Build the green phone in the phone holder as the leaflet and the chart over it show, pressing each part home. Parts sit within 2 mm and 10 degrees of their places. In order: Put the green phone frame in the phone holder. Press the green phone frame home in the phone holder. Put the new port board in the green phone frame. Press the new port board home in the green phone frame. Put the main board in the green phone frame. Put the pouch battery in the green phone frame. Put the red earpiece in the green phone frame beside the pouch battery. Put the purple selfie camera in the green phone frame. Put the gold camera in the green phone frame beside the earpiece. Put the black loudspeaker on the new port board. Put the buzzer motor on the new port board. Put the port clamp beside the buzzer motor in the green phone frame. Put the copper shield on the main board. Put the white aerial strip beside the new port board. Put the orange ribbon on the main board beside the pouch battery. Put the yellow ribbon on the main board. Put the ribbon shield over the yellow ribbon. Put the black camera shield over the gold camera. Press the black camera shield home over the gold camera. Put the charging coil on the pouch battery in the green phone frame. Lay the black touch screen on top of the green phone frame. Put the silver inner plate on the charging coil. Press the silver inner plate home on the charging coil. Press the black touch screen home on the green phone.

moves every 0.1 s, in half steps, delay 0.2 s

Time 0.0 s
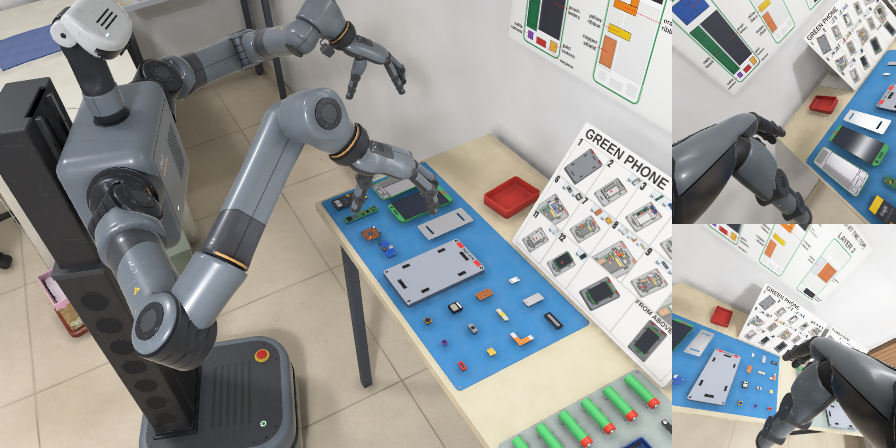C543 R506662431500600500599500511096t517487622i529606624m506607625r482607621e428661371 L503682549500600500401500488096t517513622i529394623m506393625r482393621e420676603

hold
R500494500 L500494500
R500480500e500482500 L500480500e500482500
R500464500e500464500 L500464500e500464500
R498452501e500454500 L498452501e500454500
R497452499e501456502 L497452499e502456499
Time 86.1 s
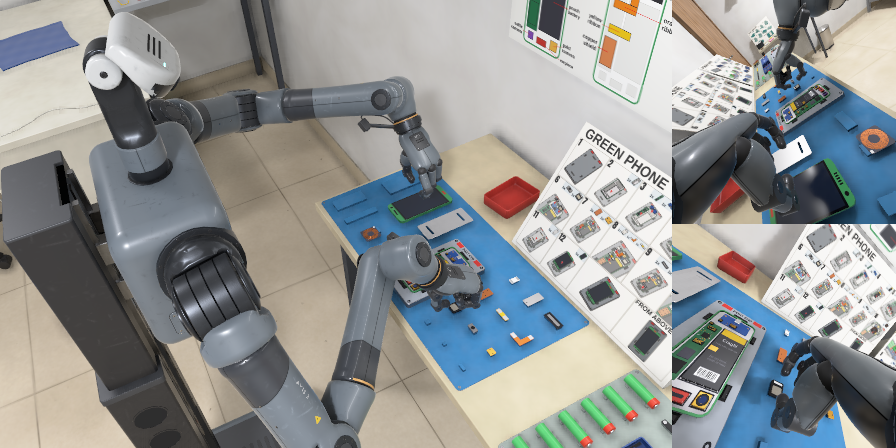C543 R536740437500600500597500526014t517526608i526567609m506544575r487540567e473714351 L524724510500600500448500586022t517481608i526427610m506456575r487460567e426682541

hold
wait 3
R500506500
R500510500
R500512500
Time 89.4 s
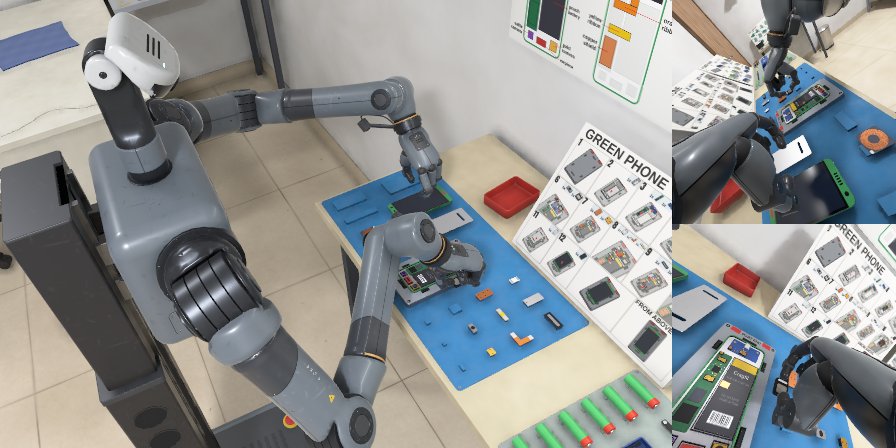C543 R540737451500600500597500525009t517528608i525562610m506544566r487542558e480714365 L524724510500600500448500586022t517481608i526427610m506456575r487460567e426682541

R504508523
R501506506
R501502502
hold
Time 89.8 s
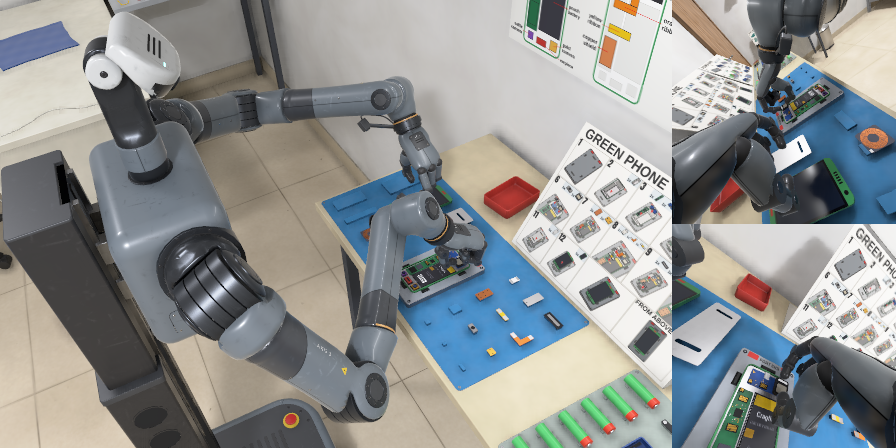C543 R542739463500600499597500526009t517528608i525562610m506544566r487542558e485713375 L524724510500600500448500585022t517481608i526427610m506456575r487460567e426682541

hold
hold
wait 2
R500504500499498498500
R500508500499496498500
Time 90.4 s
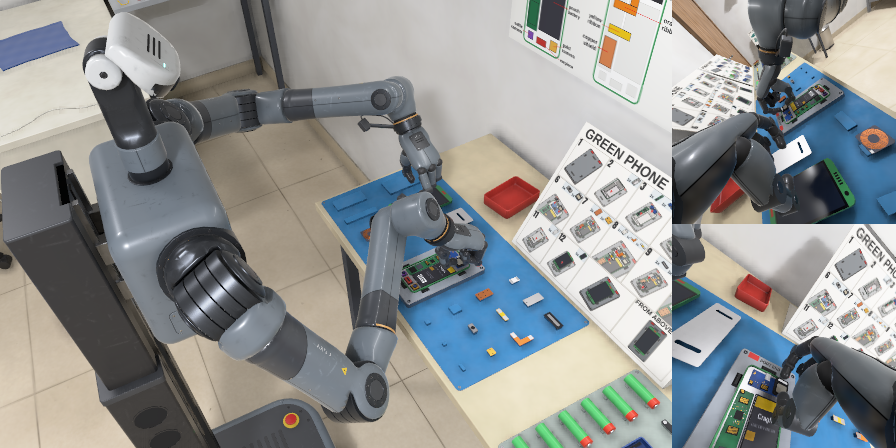C543 R543739463500600500597500526009t517528608i525562610m506544566r487542558e485713375 L524724510500600500448500586022t517481608i526427610m506456575r487460567e426682541

R500508500
R500506500500498500500
R500506500
hold
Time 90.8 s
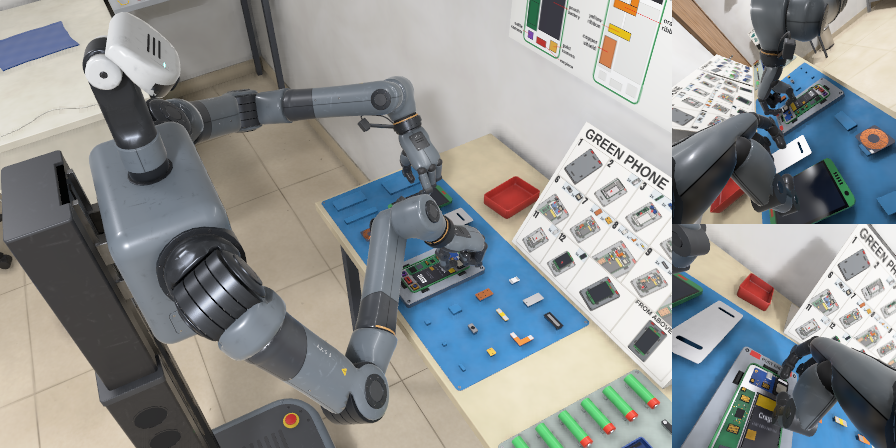C543 R543740463501600499596500528009t517528608i525562610m506544566r487542558e485713374 L524724510500600500448500586022t517481608i526427610m506456575r487460567e426682541

R500502500
hold
hold
Rt500502499i500498499
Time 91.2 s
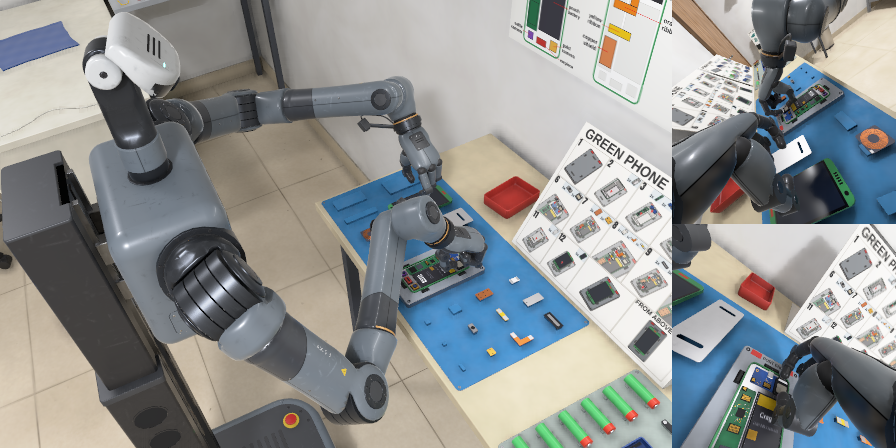C543 R543741463501600499596500528009t517528608i525562610m506544566r487542558e485713374 L524724510500600500448500586022t517481608i526427610m506456575r487460567e426682541

Rt500500501i500499500
Rt500499500i500501500
Rt500498500i500502500
Ri500503500
Rt500499500i500503500m500500504r500499504
Rm500500506r500499505
Rt500501500i500501499m500500506r500499506
R500496500m500500505r500499505
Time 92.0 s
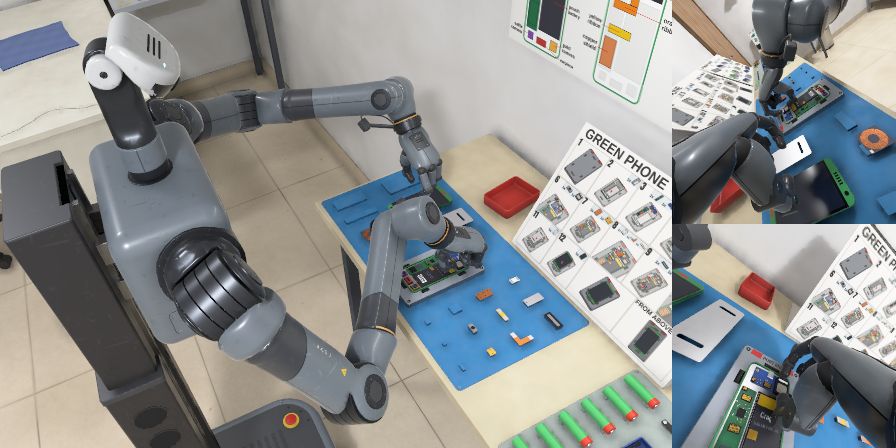C543 R543741463501600499596500528012t517526608i526565610m506544567r487542559e485713374 L524724510500600500448500586022t517481608i526427610m506456575r487460567e426682541

R500490500
R510488501m500500502r500500502
R526494505
R529502506
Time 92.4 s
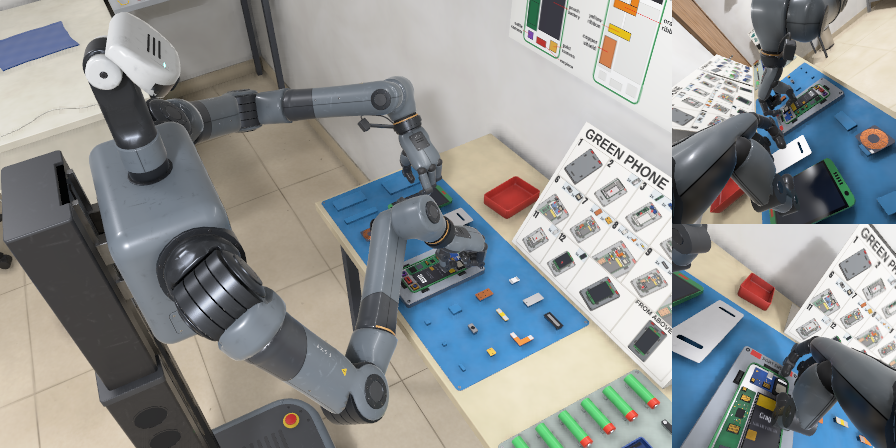C543 R543740463501600499596500528011t517527608i526566609m506544574r487540566e485713374 L524724510500600500448500586022t517481608i526427610m506456575r487460567e426682541

R515506502
R503506501
R497510499
R499510498
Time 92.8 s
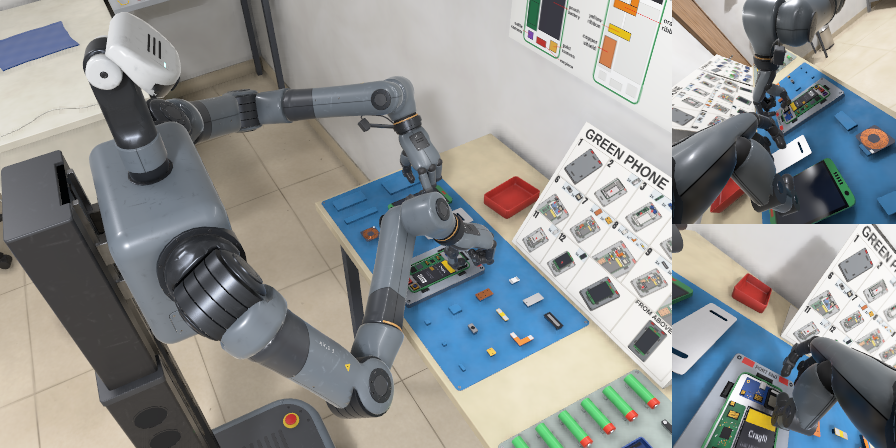C543 R547740464500600499596500528011t517527608i526566609m506544575r487540566e487712376 L524724510500600500448500586022t517481608i526427610m506456575r487460567e426682541

hold
R502500499
R502488499t501499501
R502480499
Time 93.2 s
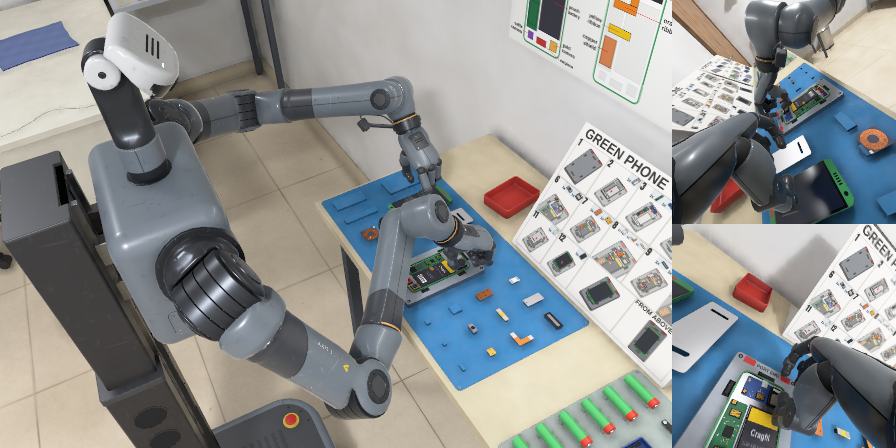C543 R547741464501600499596499528010t517528607i526566609m506544575r487540566e487712376 L523724510500600500448500586022t517481608i526427610m506456575r487460567e426682541

R500480500t500499500
R498486501
hold
hold
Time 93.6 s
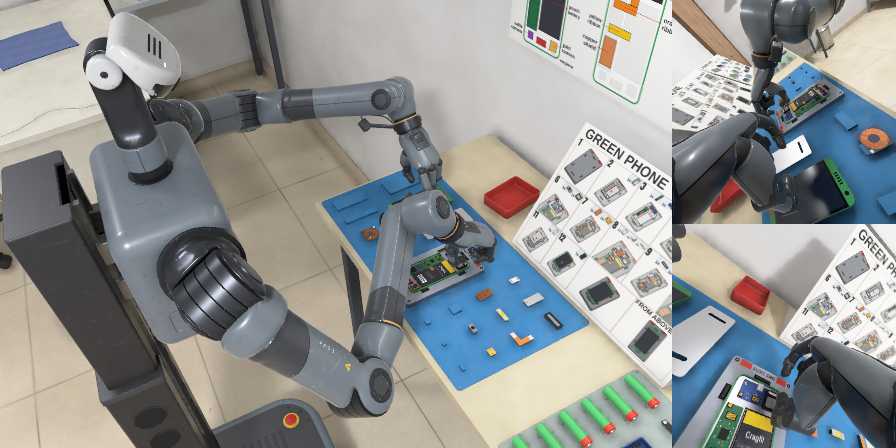C543 R547738464501600499596500528011t518527608i526566609m506544575r487540566e487712376 L524724510500600500448500586022t517481608i526427610m506456575r487460567e426682541

hold
R499494482t500505500i500495500
R495488461500502500500
R492490428
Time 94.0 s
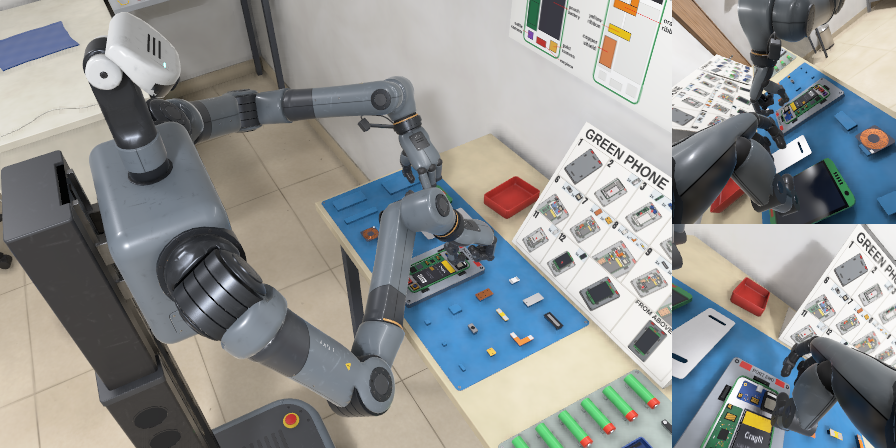C543 R547737464501600499596500528012t517527608i526566609m506544575r487540566e487711377 L524724510500600500448500586022t517481608i526427610m506456575r487460567e426682541

R490494401500504500500t500501499i500498499e472504414
R488498382501506502500t501507496i500493496m500500498r500500498e461498400
R487500377t500501500i500500501m500500501r500500501
R487510389500504500500t501502499i500497499m500500499r500500499
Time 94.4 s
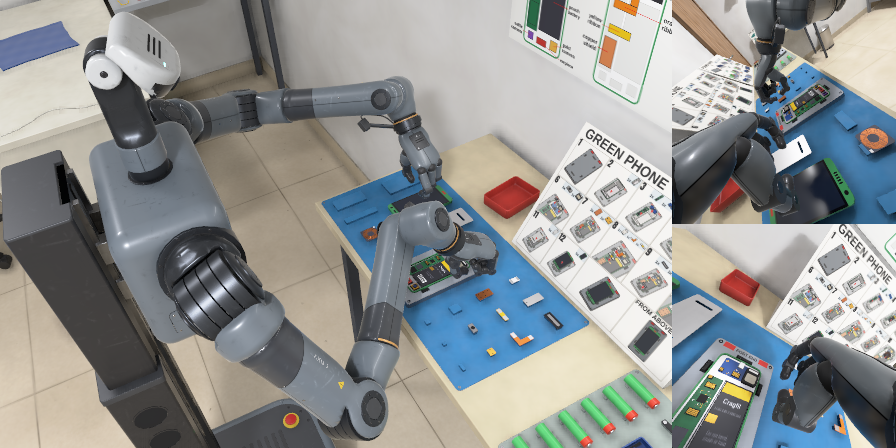C543 R546735450501600499596499527004t517532607i525561609m506544575r487540566e484713365 L524724510500600500448500586022t517481608i526427610m506456575r487460567e426682541

R490520408498504501500t499497502i500503502m500500501r500500501
R493524441
R496522470
R500516488500502500500
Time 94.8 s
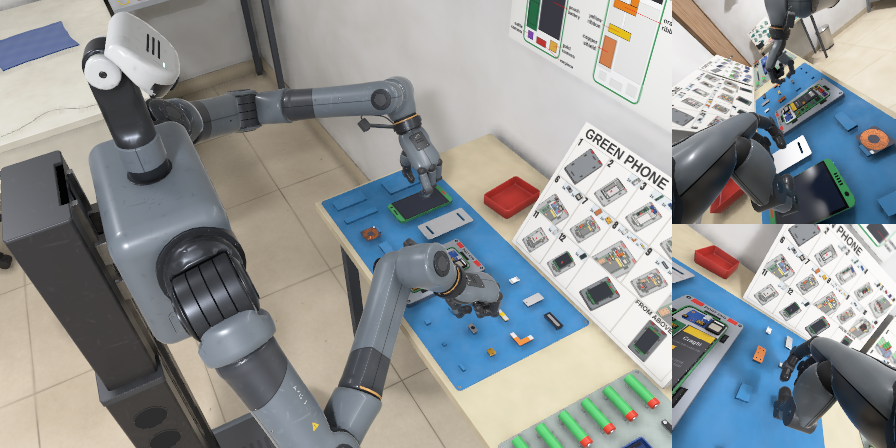C543 R543738427500600500597500524000t518534606i525558608m506544574r487540566e472711345 L524724510500600500448500586022t517481608i526427610m506456575r487460567e426682541

Ri500501500
R500502500
hold
hold
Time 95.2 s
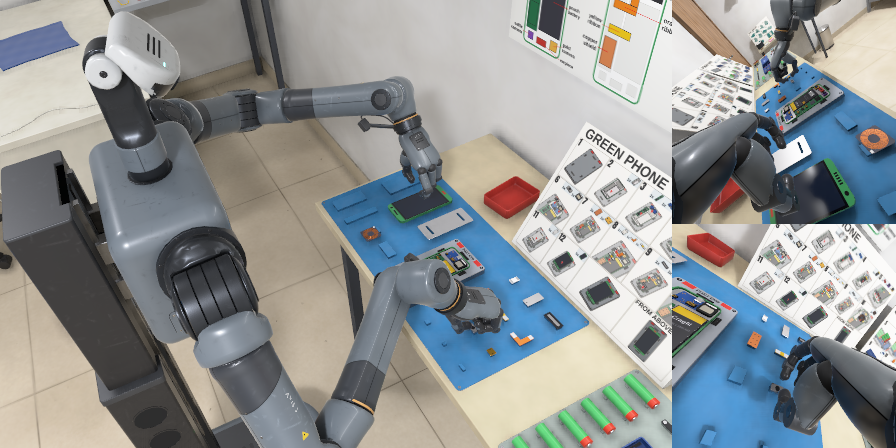C543 R543741423500600500597500523004t517532607i525560609m506544575r487540567e469711342 L524724510500600500448500586022t517481608i526427610m506456575r487460567e426682541

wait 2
R500506500500498500500
R500512500
R498512501500498500500
R499508503500498500500
R500506500
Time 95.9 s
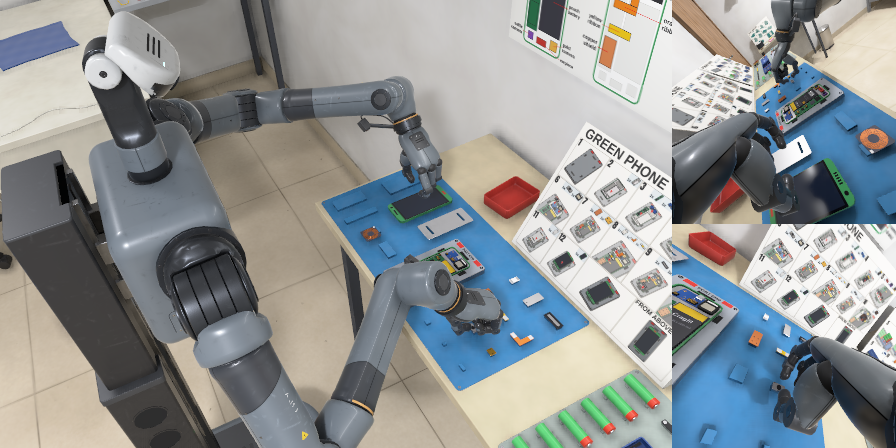C543 R543742423500600500597500524004t517532607i525561609m506544575r487540567e469711342 L524724510500600500448500586022t517481608i526427610m506456575r487460567e426682541

R500504500
hold
hold
hold
